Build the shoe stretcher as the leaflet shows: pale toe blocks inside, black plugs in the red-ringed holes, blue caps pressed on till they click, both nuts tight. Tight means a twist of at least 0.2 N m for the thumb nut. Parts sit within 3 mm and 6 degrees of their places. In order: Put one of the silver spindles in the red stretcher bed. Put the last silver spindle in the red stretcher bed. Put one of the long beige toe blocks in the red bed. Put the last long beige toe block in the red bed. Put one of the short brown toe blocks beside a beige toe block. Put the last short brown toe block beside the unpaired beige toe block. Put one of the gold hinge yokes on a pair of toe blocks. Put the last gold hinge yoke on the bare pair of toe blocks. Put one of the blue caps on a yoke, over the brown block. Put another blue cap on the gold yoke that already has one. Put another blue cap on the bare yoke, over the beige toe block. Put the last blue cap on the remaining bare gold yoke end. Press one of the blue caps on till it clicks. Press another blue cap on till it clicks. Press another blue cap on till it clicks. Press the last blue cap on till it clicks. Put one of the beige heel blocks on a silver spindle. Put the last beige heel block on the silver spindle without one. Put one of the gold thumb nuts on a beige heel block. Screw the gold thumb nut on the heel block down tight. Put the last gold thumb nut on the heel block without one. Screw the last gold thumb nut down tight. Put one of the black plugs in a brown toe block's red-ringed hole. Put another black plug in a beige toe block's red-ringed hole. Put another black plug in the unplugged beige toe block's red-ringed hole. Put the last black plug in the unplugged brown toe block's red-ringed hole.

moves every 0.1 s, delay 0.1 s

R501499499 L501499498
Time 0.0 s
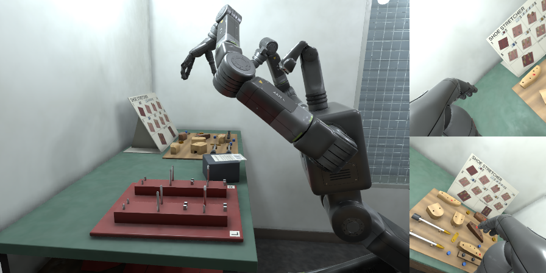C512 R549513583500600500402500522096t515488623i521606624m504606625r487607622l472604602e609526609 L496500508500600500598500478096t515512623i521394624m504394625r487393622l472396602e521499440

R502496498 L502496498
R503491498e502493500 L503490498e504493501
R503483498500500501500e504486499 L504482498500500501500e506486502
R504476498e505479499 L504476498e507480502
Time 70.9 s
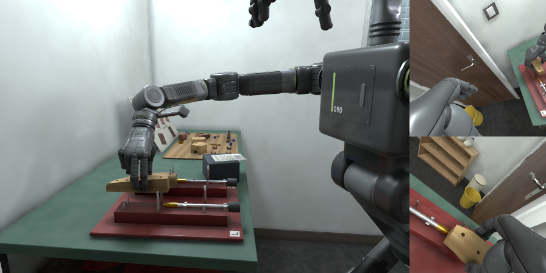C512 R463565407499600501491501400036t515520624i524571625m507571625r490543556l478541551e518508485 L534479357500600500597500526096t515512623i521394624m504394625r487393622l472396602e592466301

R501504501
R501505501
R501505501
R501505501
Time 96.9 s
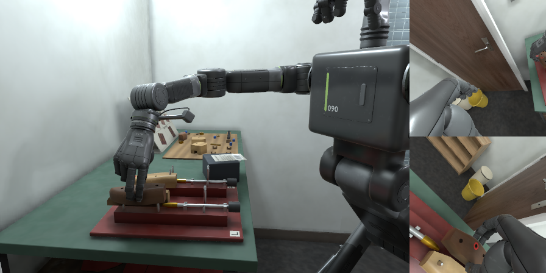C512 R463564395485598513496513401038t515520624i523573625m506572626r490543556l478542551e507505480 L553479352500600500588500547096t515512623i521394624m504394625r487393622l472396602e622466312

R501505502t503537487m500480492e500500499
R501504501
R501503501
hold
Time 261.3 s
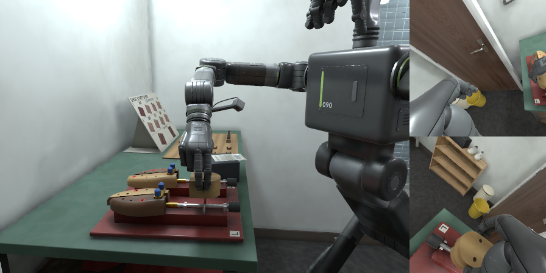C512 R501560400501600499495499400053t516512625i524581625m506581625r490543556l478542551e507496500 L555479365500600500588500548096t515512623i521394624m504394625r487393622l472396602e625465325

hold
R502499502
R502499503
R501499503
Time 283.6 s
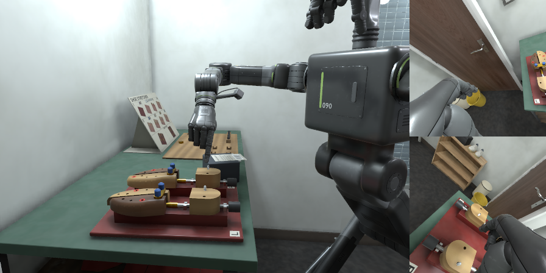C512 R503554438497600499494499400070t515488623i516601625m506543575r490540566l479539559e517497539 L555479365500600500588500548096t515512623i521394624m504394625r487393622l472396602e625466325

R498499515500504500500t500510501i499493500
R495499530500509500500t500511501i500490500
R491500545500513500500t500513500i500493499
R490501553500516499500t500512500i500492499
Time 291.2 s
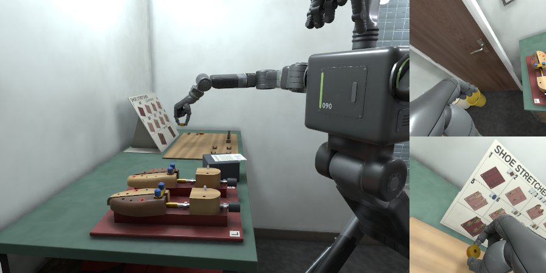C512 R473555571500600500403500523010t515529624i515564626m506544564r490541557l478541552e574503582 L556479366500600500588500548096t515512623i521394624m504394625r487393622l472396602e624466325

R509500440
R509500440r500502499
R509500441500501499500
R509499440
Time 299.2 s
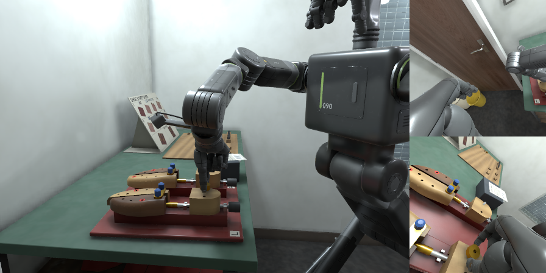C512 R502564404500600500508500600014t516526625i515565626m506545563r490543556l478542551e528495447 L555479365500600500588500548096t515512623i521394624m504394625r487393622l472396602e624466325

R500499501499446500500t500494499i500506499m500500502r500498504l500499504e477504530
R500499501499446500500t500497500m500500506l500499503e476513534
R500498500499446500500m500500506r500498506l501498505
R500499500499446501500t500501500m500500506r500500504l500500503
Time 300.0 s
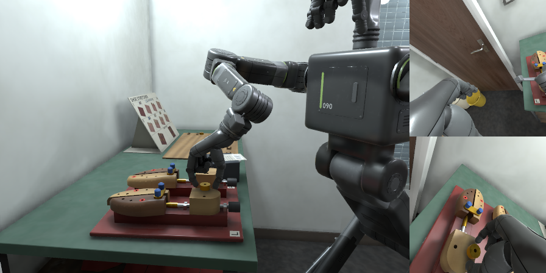C512 R502564404500600500401500517021t515522624i515572625m506543573r490541564l478540558e513491472 L556479365500600501588500548096t515512623i521394624m504394625r487393622l472396602e624466325

R500499502500446500500r500500502l501500501
R500500502500446499500e493495545
R500500501499447499500
R500499501499450499500l500499501
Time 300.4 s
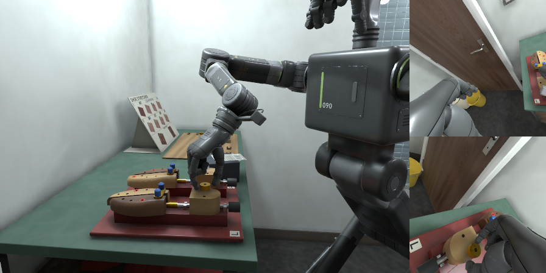C512 R502564404500600501416501445021t515522624i515572625m507543574r490540566l479540559e509489490 L555479365500600500588500548096t515512623i521394624m504394625r487393622l472396602e624466325

R500500502499453499500e499497527
R499499501499465500500
R499498501499483500500
hold
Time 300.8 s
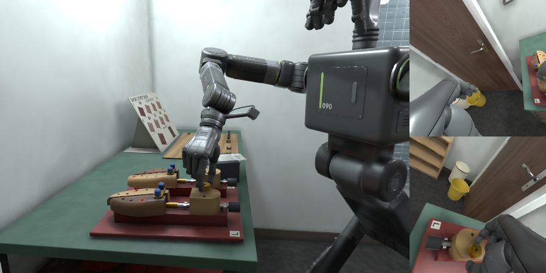C512 R502564404499600500458500409021t515522624i515572625m507543574r490540566l478539560e508488500 L555479365500600500588500548096t515512623i521394624m504394625r487393622l472396602e624466325

R500499501
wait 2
R500499501i500501500
R500499501500502500500t500505500i500497500
R500499501499504500500
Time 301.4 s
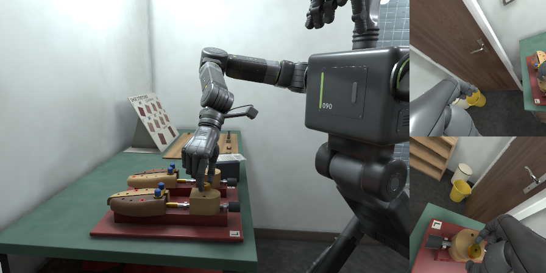C512 R502564404500600500459500409021t515522624i515572625m507543574r490540566l478539560e508488501 L555479365500600500588500548096t515512623i521394624m504394625r487393622l472396602e624466325

R501499501499505500500
R501499501500505500500t499504500i499497500
R501499501500505500500t499504500i499497500
R501499501500508500500t500504500i500497500
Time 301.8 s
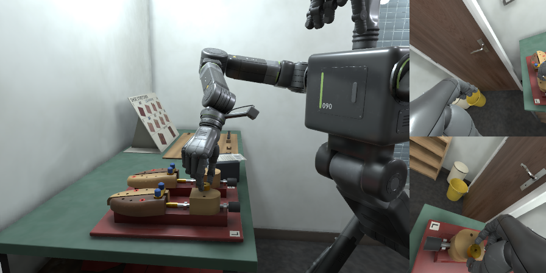C512 R502564404500600500454500411014t515527624i515569625m507543574r490540566l478539560e508488501 L555479365500600500588500548096t515512623i521394624m504394625r487393622l472396602e624466325

R501499501500524500500t500499500i500496500e499511491
R500499501501543500500t501503499i501497499
R501499501500555500500t501509498i501491498m500500498r500500498l501501498
R500499501500560501500t501515496i502486496m500500497r500500497e504507454
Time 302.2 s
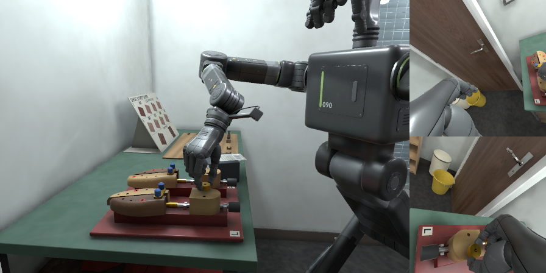C512 R502564404501600500429501430012t515529624i515567625m507543574r490540566l478539560e508491497 L555479365500600500588500548096t515512623i521394624m504394625r487393622l472396602e625466324

R501499501500560501500t502516496i502485496m500500497l501500497
R501499501501560501500t502516495i502485496m500500497r500500497l500500497e511507448
R501499501501561500500m500500497r500500497e515506448
R500499502501561500500m500500497r500500497l500500498
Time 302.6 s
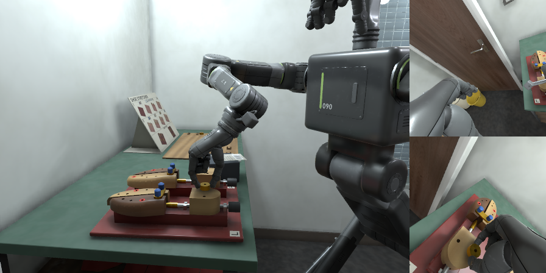C512 R502564404501600499400501503009t514530624i516565625m507544570r490540563l479539557e510495479 L556479365500600500588500548096t515512623i521394624m504394625r487393622l472396602e624466325

R500498502501560501500m500500497r500500497l501501498
R500499502501559500500
R501499502501559500500m500500497r500501497l500501498e520516463
R501499502500558500500e520505466
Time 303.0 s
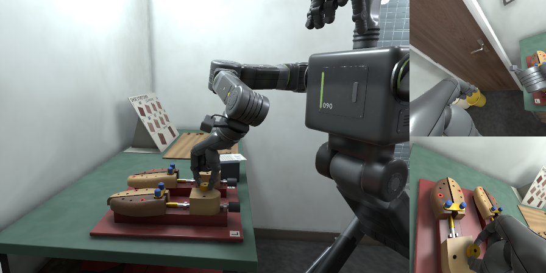C512 R502564404500600500434500575009t514530624i516565625m507544567r490540560l479540554e517501462 L555479365500600500588500548096t515512623i521394624m504394625r487393622l472396602e624466325

R501498502500545501500m500500497r500501498l500500498e516498474
R501498502500531500500e512495483
R501498502500520500500m500501498r499501498l500501499
R501498502500517500500e507499490
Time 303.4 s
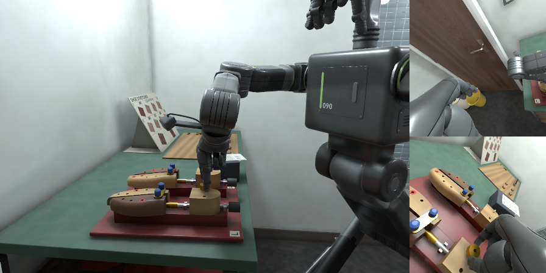C512 R502564404500600500492500600009t515530624i516565625m507544564r490541557l479541552e523502452 L555479365500600500588500548096t515512623i521394624m504394625r487393622l472396602e624466325

R502499502500516500500e508494489
R502500502500517500500e512484485
R501499502500516500500e516480483
R500498502499510500500
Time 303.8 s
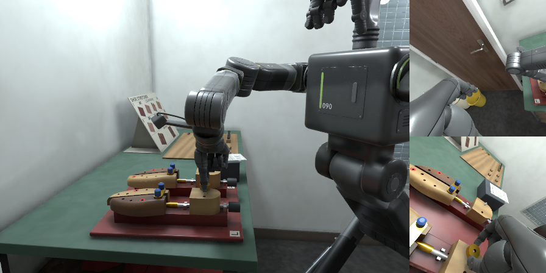C512 R502564404500600501516499599010t516529624i516564625m507545562r490542556l478542551e527499448 L555479365500600500588500548096t515512623i521394624m504394625r487393622l472396602e624466325

hold
hold
Ri501488496r500501500
R500498502t501508498i501494498
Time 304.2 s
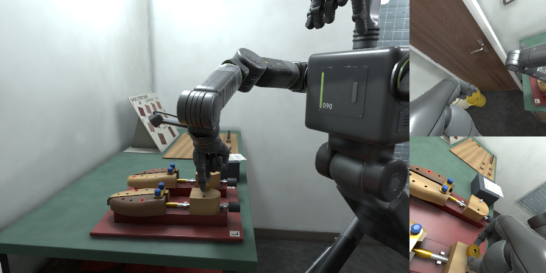C512 R502564404500600500525500597010t515529624i516564625m507545562r490542556l478542551e529495446 L555479365500600500588500548096t515512623i521394624m504394625r487393622l472396602e624466325

R499498502t501500500i501500500r500499500
Rt500499500i500501500r500499500
R500499502500496500500t500498500i500501500
R500500503500478500500t500498500i500502500e493494510
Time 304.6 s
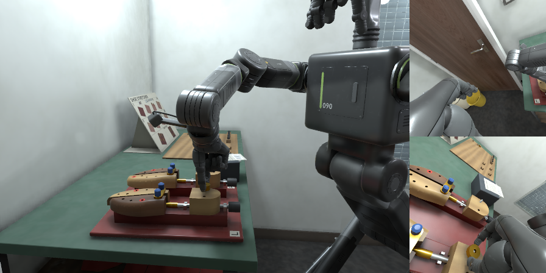C512 R501563404500600500525500597012t515528625i516566625m507545562r490542556l478542551e529496445 L556479365500600500588500548096t515512623i521394624m504394625r487393622l472396602e624466325

R500500502500457500500t500497500i500503500e485492520
R500499502499444500500t500495500i500504500m500499505r500499502l500499503e477496529
R501499501499441500500t500495500m500498507r500499506e475505534
R500499501499442501500t500498500i500502500m500498508e476508537
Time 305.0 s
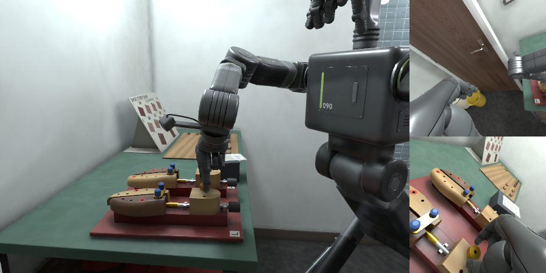C512 R501564405501600500477500597017t515524625i516569625m507544563r490541557l478541552e524493452 L555479365500600501588500548096t515512623i521394624m504394625r487393622l472396602e624466325

R500498500499441501500m499500506l501498503
R500498500499442501500m499501505r500500502l501498503
R501499501500442500500r500500502l500500502
R501499501500441500500r500500502l500500502
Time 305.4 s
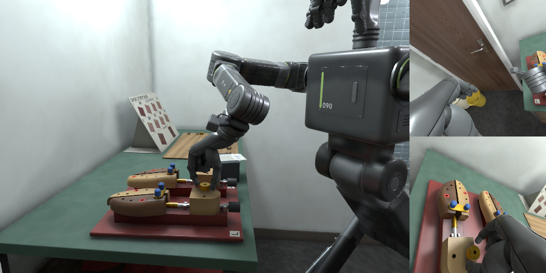C512 R501564404500600499414501551020t515522625i516571625m506543572r490540563l479539556e515493467 L555479365500600500588500548096t515512623i521394624m504394625r487393622l472396602e624466325

R501499502500442500500r500500502
R501499502499442500500r500500502l501499502
R500499502499442500500e492494550
R500499502499444500500
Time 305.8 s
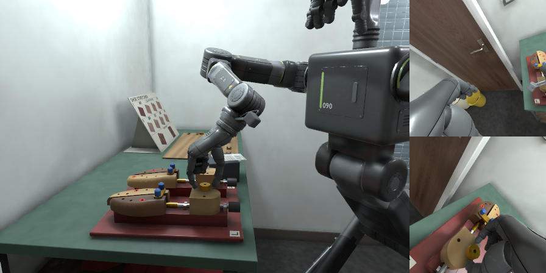C512 R501564404500600500404500473020t515522625i516571625m506543574r490540565l478539558e509490485 L555479365500600500588500548096t515512623i521394624m504394625r487393622l472396602e624466325

R500499501499447500500
R500499501499463500500e499499524
R499499501499483500500
hold
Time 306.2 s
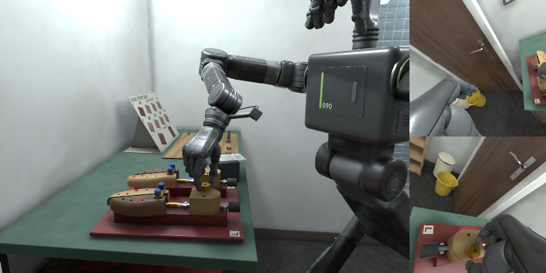C512 R501563404500600500443500418020t515522625i516571625m506543574r490540566l479539559e508488499 L555479365500600500588500548096t515512623i521394624m504394625r487393622l472396602e624466325

hold
R500499501
Rt500505500i500497500
R500499501500502500500t500506500i500496500
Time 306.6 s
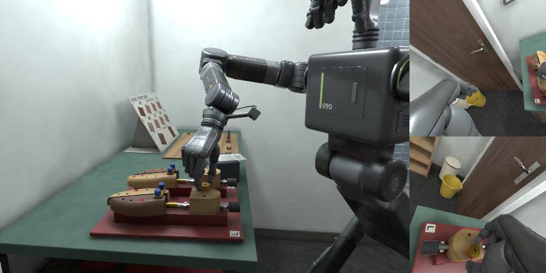C512 R501564404500600500446500416020t515522625i516571625m506543574r490540566l479539559e508488500 L555479365500600500588500548096t515512623i521394624m504394625r487393622l472396602e624466325

R500499501500504500500i499496500
R501499501500505500500t499505500i499496500
R501499501500505500500t499500500i500496500
R501499501500505500500i500495500
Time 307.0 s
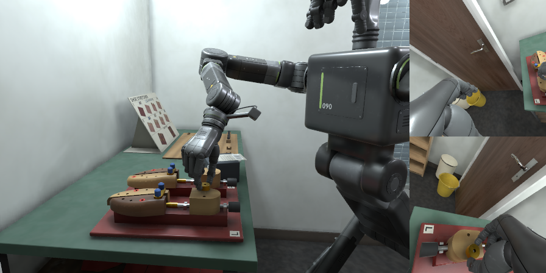C512 R501563404500600500441500419012t515528625i515567625m506543574r490540566l479539559e508489499 L555479365500600500588500548096t515512623i521394624m504394625r487393622l472396602e624466325

R501499501500513500500i500497500
R501500501500531500500t501507498i500495498e501500480
R501500501500547500500t502514497i502489497m500500497r500500497l500501498
R501499501500555500500t502518495i502484495l501500497e505503456
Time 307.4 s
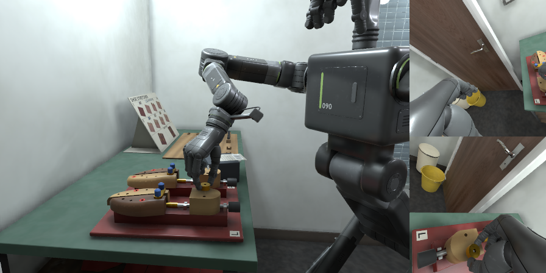C512 R501564404501600500421500439011t514528624i515565625m506544574r490540566l479539559e508489496 L555479365500600500588500548096t515512623i521394624m504394625r487393622l472396602e624466325

R500498501500557500500m500500497r500500497l501500497
R500498501500557500500m500500497r500500497l501501498e511505450
R500498501501557500500m500500497r500500497l500500498
R500498501501557500500t503517495m500500497l500500498
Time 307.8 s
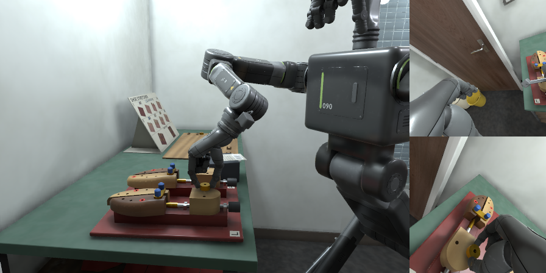C512 R501564404501600499401501510010t514529624i515564625m506544570r490540562l479539555e511491479 L556479365500600500588500548096t515512623i521394624m504394625r487393622l472396602e624466325

R500498501501558500500m500500497r500500497l500500498
R500498500500557500500e516525462
R500498501500557500500m500500497r500501497l500501498
R500499502501557500500e519517468
